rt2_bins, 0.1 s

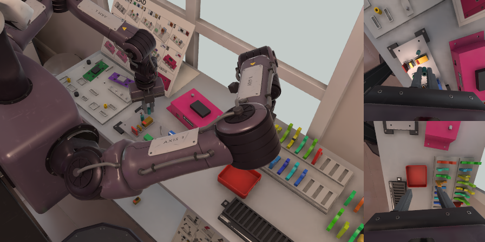R 524 -311 202, 0 0 -100, 99 13 0, 60. L 442 56 101, 0 0 -100, 87 -50 0, 11. Base. Camera -73 -594 1038, 46 44 -77, 69 -73 0

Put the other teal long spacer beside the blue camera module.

0 128 128 128 128 128 128 115 127 112 123 128 128 128 255 128 128 128
